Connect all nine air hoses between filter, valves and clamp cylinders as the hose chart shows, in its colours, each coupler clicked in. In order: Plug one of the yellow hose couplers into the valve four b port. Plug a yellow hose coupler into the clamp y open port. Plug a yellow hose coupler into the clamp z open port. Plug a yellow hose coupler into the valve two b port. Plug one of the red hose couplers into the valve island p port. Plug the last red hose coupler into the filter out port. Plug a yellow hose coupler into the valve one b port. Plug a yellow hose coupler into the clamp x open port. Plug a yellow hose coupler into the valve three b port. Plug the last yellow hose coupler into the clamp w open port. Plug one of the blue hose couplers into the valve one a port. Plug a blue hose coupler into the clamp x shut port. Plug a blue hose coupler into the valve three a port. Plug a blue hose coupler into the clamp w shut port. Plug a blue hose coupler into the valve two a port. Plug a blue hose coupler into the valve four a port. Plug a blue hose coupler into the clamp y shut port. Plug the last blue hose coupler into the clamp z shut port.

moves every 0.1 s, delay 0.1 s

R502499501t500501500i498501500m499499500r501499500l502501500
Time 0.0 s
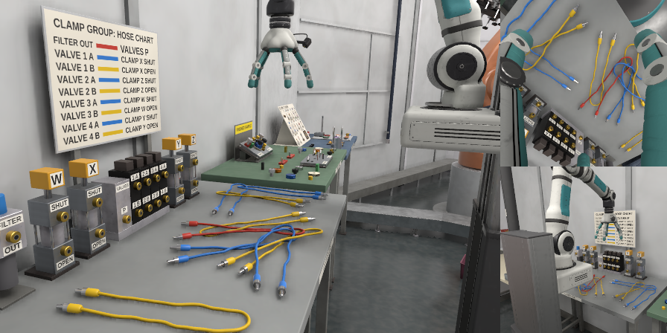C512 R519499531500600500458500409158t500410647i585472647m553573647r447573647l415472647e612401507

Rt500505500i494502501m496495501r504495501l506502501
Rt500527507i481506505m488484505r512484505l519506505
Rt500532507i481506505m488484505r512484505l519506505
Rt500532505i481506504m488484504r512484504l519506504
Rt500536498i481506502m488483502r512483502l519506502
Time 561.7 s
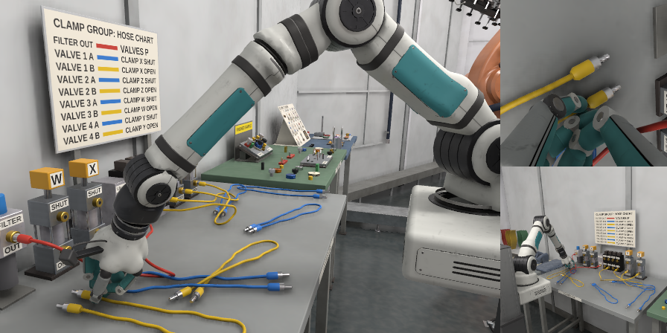C512 R430593407455588513501485599013t500493646i480507593m515521646r494509647l512504624e536473412

hold
R501498501
R501495501
R501492501
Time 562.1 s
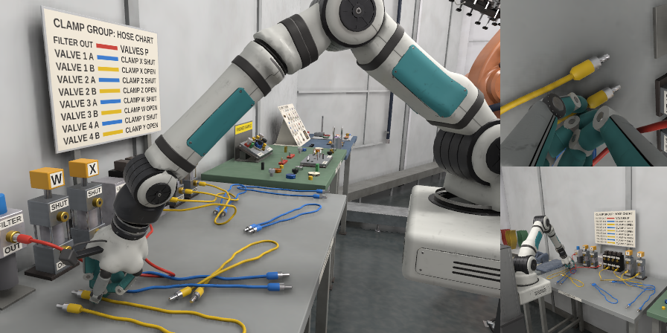C512 R430593407455588513500485599013t500493646i480507593m515521646r494509647l512504624e536473412

R502490500
R505491499r502496498
R507492499
R507492499
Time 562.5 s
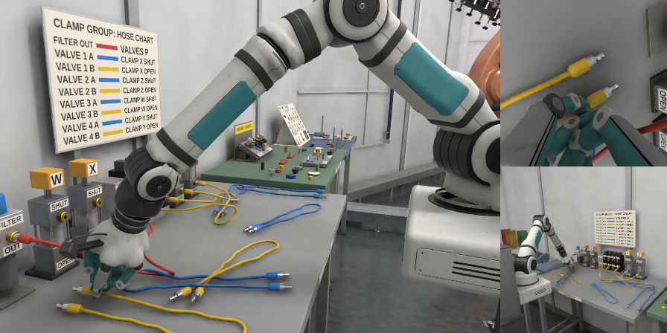C512 R431590407455588513501486599013t500493645i480507593m514522646r493509647l512504624e538470413

R506493499
hold
R502498500
hold
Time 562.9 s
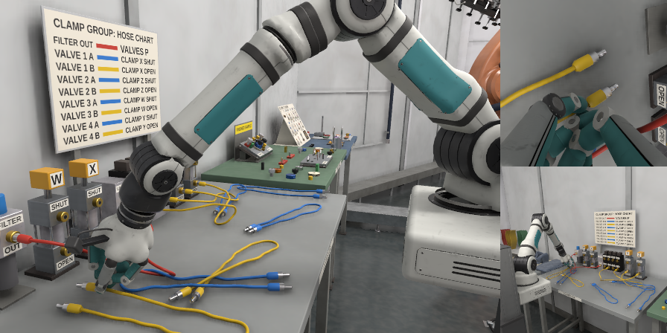C512 R433588407455588513501486599013t500493645i480507593m514522646r493508647l512504624e539468413

hold
R501500500
R501502500
R501504500
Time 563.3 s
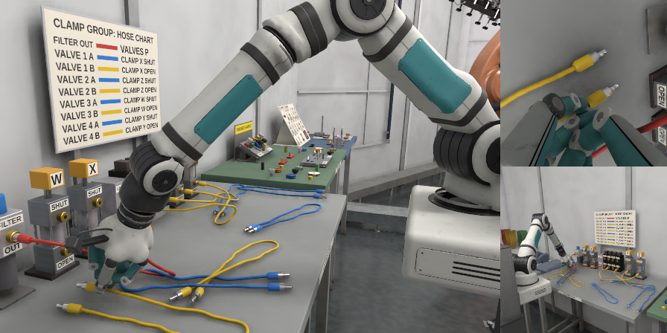C512 R433588406455588513501486599013t500493645i480507593m514522646r493508647l512504624e539469412

R501505501
R501506501
R502505500
R502504500
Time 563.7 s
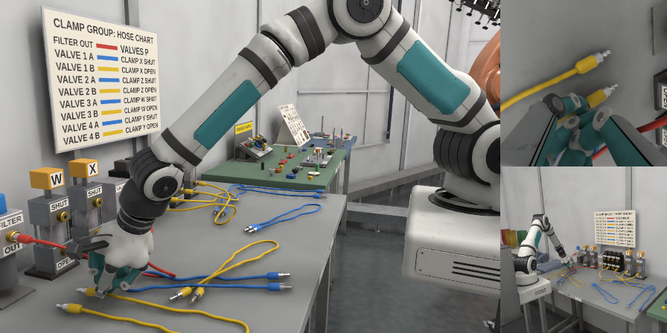C512 R432591406455588513501486599013t500493645i480507593m515521646r493508647l512504624e538470412

R501503501
R501501501
hold
hold
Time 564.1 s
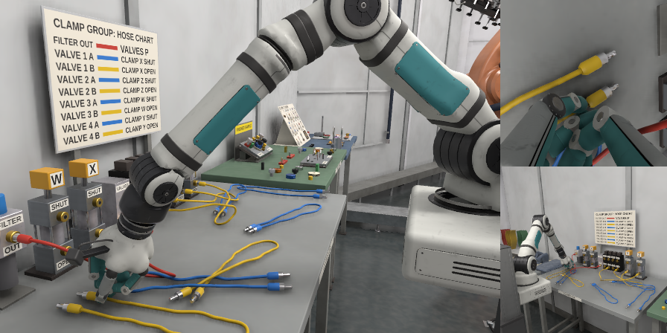C512 R432593406455588513500485599013t500493645i480507593m515521646r493508647l512504624e537471412

Rt500497499r499500499
Rt500495499r498503499
Rr497504499
Rt500498500
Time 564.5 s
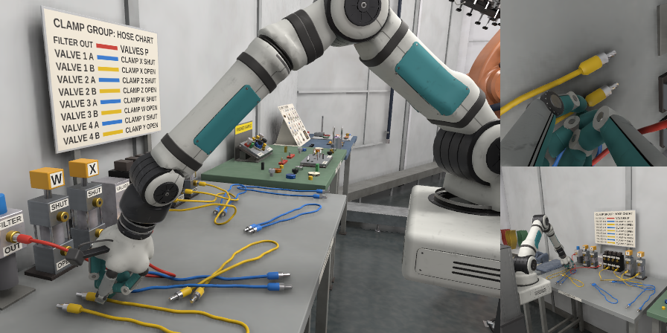C512 R433592406455588513500485599016t500490644i480507593m515521646r493509646l512504624e537471412

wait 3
Rt500499500r500501500
hold
hold
Rt500498500
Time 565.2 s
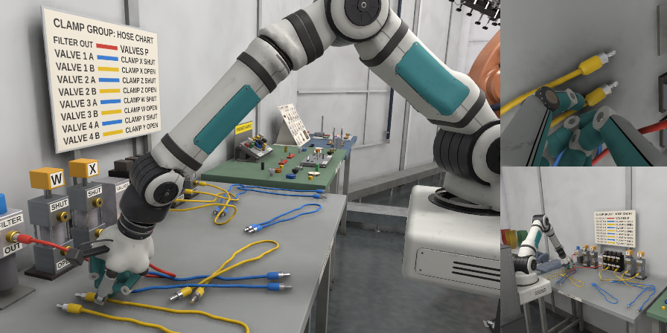C512 R433592406455588513500485599021t500487645i480507593m515521646r490513646l512504624e537471412

hold
hold
Rt500499501
hold
Rt500499501
Rt500499501
Rt500498501
Rt500499501
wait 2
R501500501500499500500
R501501501500498500500
R501501501500497500500
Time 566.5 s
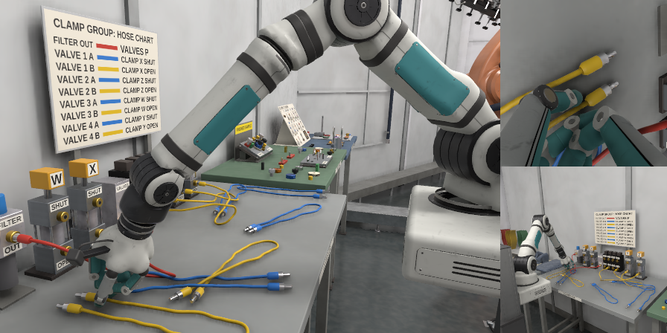C512 R432593406455588513499485599023t500484647i480507593m515521646r490513646l512504624e537471412

R501501501500497500500
Rt500500499
Rt500501498
Rt500501497
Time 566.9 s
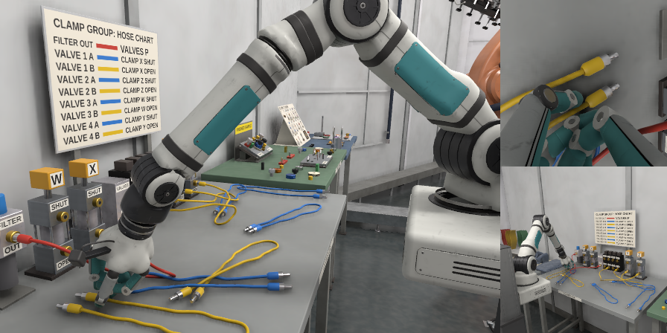C512 R432593406455588511496485599022t500485645i480507593m515521646r491513646l512504624e537471413

Rt500501498r500500501
Rt500499501r499501502
R500499500t500498503r498501503
R498499500r497502503
Rr496503503
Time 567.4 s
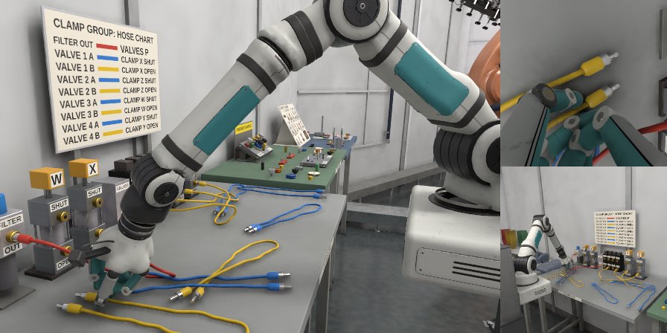C512 R432593406455588512496485599022t500484646i480507593m515522646r491512647l512504624e537471413

Rr495503502
Rr494504501
Rr494504500
Rt500510499r497501500
Rt500509501r504493499
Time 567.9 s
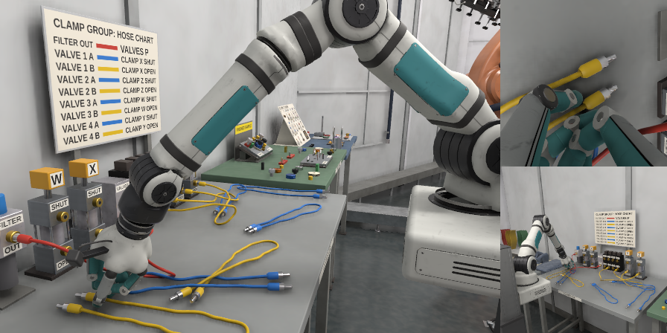C512 R432593406455588511497485599022t500486647i480507593m515522646r489514646l512504624e537471413

Rt500509501
Rt500506499
Rt500504497r503495499
Rt500502496
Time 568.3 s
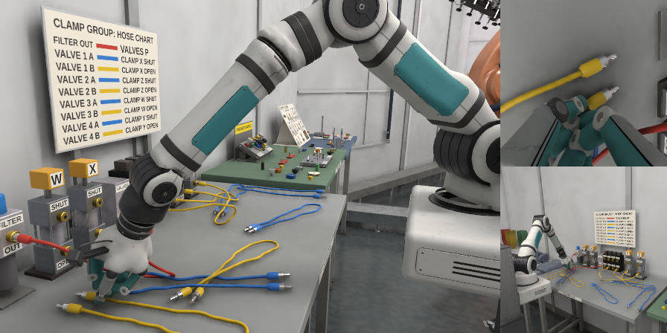C512 R432593406455588511496485599014t500493648i480507593m515522646r493510647l512504624e537471413

Rt500495500r503495499
Rt500501497
R501500500t500505496
Rt500506497
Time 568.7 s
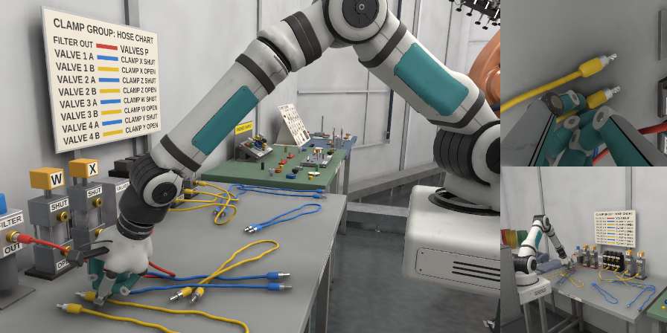C512 R432593407455588512496485599014t500490646i480507593m515522646r495507647l512504624e537471413

Rr501496499
hold
Rt500504498
hold
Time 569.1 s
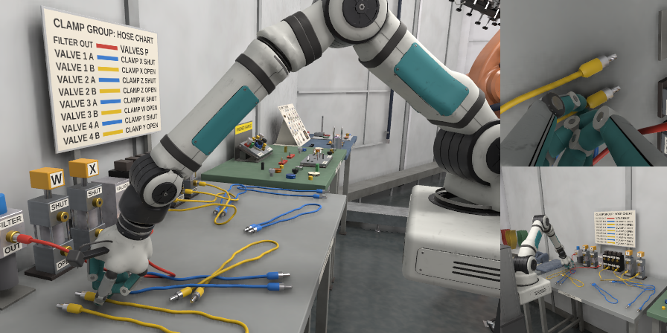C512 R432593406455588512496485599013t500491647i480507593m515522646r495507648l512504624e537471413

R501498501
R501496501
R501494500r502496498
R502491500
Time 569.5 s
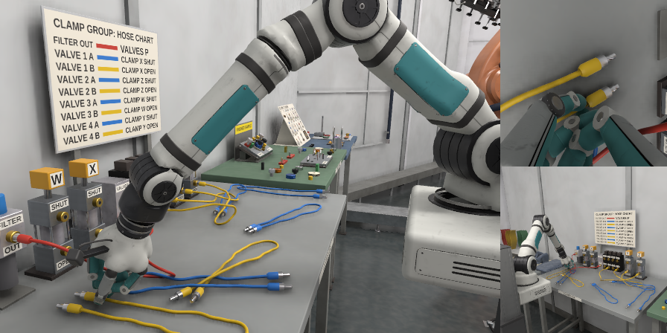C512 R432592407455588512497485599013t500491647i480507593m515522646r494507648l512504624e537471413

R504490500
R505491500
R505492499
R504493499
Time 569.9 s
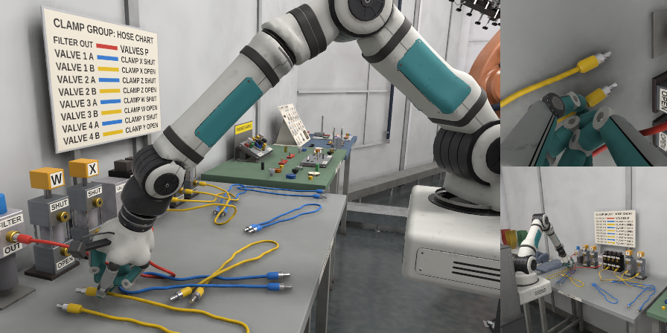C512 R433589406455588511496485599013t500491646i480507593m515522646r494507648l512504624e539469413

R503495500
hold
hold
R504497500
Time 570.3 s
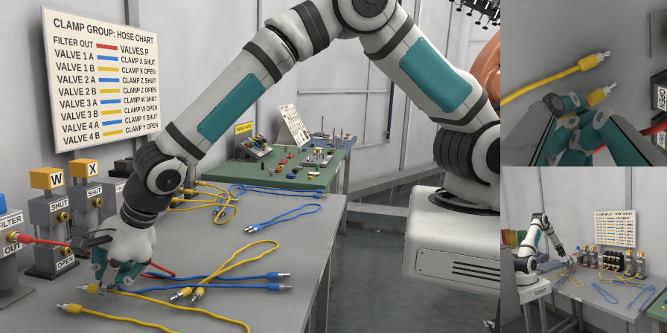C512 R434588406455588511496485599013t500491646i480507593m515522646r494507648l512504624e540468413

R507495499
R512492497500501501500
R517489496500502500500
R522486496500503500500
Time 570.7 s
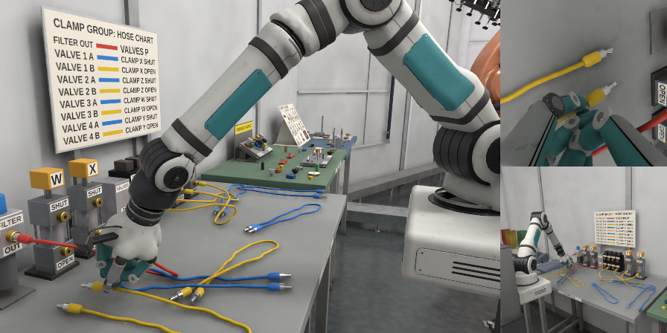C512 R438585405455588512498485599013t500491646i480507593m515522646r494507648l512504624e544464412

R523484496500503500500
R523483497500503500500
R522481499500503500500
R521479502500503500500
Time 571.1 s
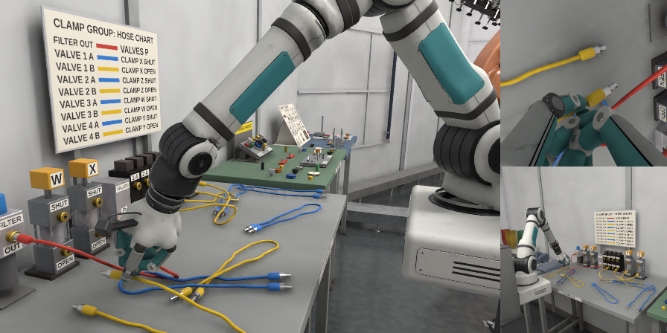C512 R448578403455588514503486599013t500491646i480507593m515522646r494507648l512504624e552457412

R519477504500504499500
R518477505500504499500
R517476506500504500500
R517476507500504500500
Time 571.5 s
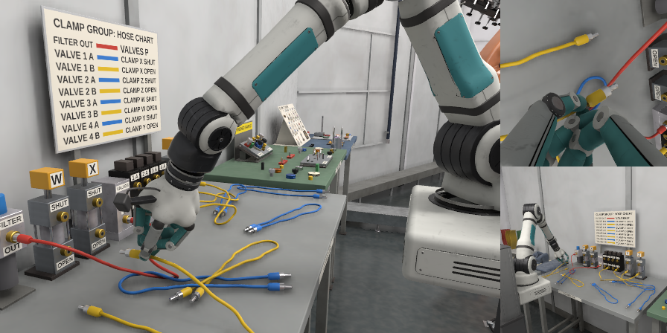C512 R455568405456588517508486599013t500491646i480507593m515522646r494507648l512504624e562450414

R517476507500504500500
R516476507500504500500
R517477508500504499500
R516480511500505499500
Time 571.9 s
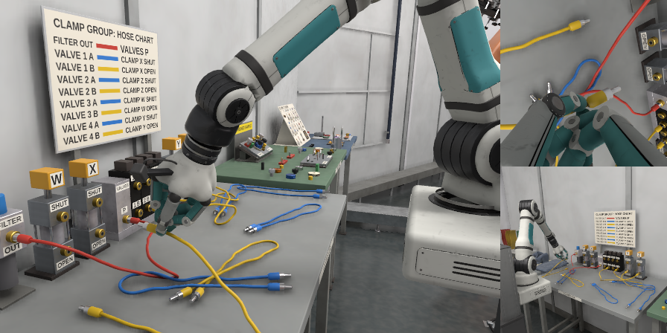C512 R462558408457588519514486598013t500492646i480507593m515522646r495507648l512504624e572446416

R515483515500506500500
R515486519500506500500
R515487522500506499500
R515488523500506499500
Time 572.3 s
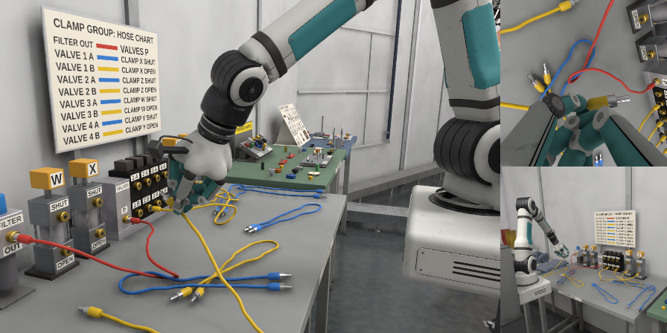C512 R469552416459589523523486596013t500492646i480507593m515522646r495507648l512504624e580443419

R515488523500506499500
R514488523500507499500
R514488523500507499500
R515488524500506499500
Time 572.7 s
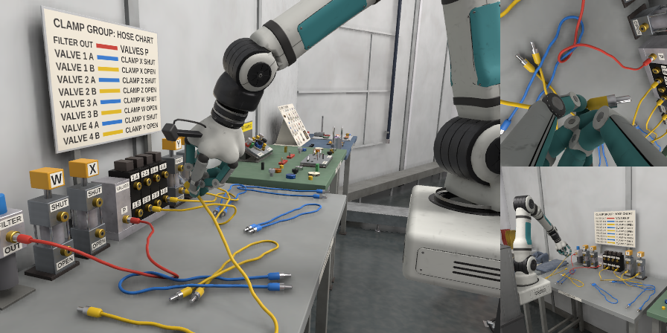C512 R475547426463589526532486594013t500492646i480507593m515522646r495507648l512504624e586441422

R514488524500506500500
R514488523500507500500
R515488522500506499500
R514488523500506499500
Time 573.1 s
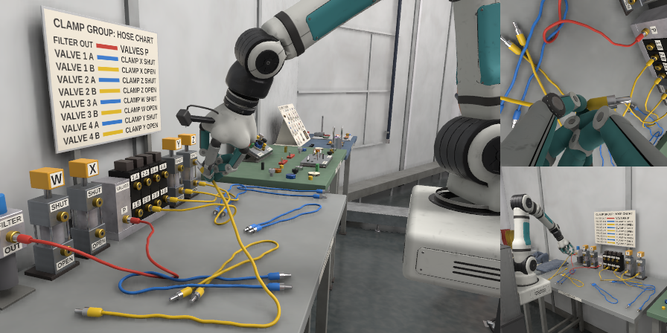C512 R481542436466589529540486590013t500492646i480507593m515522646r495507648l512504624e593440424

R514489524500507500500
R513492524500507500500
R512495525500506499500
R511497526500506499500
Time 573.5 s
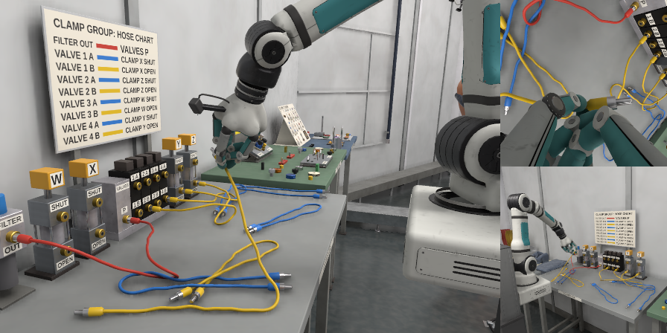C512 R487539447469590532549486586013t500492646i480507593m515522646r495507648l512504624e598439424

R511499527500506500500
R510501528500506500500
R510501528500506500500
R510501527501506500500
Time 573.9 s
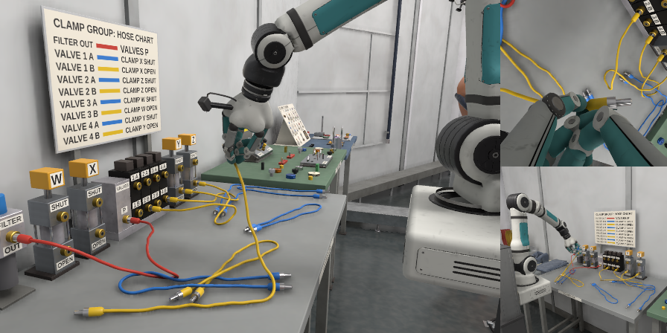C512 R491539459473590534557487581013t500492646i480507593m515522646r495507648l512504624e599439425

R510501527501507500500
R510501527500507500500
R510501527500506500500
R509501525501505500500m501499501
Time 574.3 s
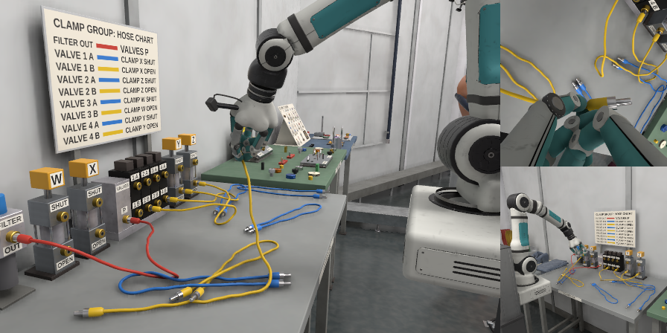C512 R495540471476590536564487575013t500492646i480507593m515522646r495507648l512504624e599439425

R508501521501504500500m502499501
R506500515500503500500m502498501
R504500509500502500500m502498500
R502500505m501498499
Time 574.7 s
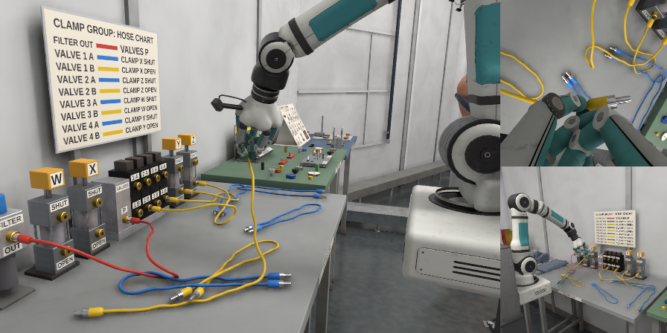C512 R497540478478590538568486572013t500492646i480507593m517521647r495507648l512504624e598439426

Rm499499498
Rm498500498
Rm497502498
Rm498502499
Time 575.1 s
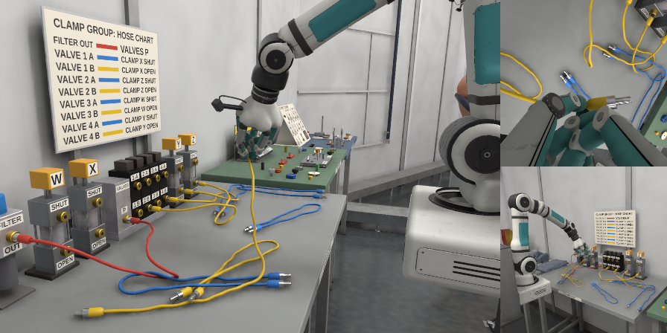C512 R497541478478590538568486572013t500492646i480507593m515521645r495507648l512504624e598439426

Rm499502501
Rm501501502
Rm502499503
Rm502498501
